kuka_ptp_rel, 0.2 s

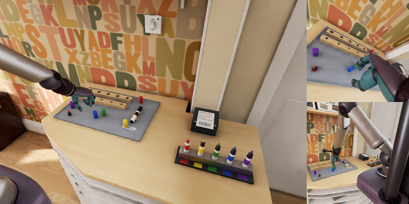R joints -50 46 -37 108 7 4 40, 561 133 109, 1 2 -100, 96 -29 0, 35, tips 15 22 124, 24 71 125, 6 72 125, -10 40 66, -22 39 60. Torso joints 705. Base. Camera 18 -400 643, 76 26 -59, 32 -95 0

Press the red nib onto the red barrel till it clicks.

PTP_REL {A1 -3.83, A2 3.02, A3 0.04, A4 -4.26, A5 0.49, A6 1.67, A7 0.65}
GRIP(34.9)
